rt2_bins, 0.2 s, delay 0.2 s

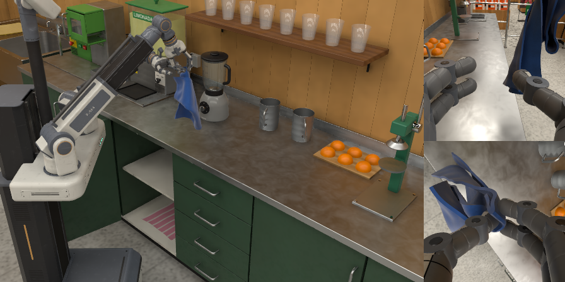R 557 160 1343, 37 25 -89, 85 29 43, 0, tips 0 -3 145, 12 11 146, -12 12 146. L 495 383 1245, 67 -73 -14, -74 -67 -2, 35, tips 0 26 145, 12 -25 147, -12 -25 147. Camera 628 -1809 2073, 2 87 -49, 100 -2 1

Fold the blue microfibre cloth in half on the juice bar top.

0 155 133 134 137 123 116 255 128 128 128 128 128 128 128 128 128 128 128 128 128 128 128 185 128 128 128 128 128 128 128 128 128
